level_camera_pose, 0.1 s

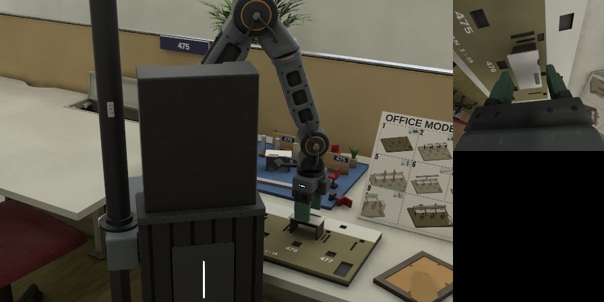R 206 727 1347, 0 100 0, 51 0 86, 60. Base. Camera 812, 0 39 92, 100 0 0
R552682587500600500551500586060 B500500500

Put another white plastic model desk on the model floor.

R552675592500600500549500587060
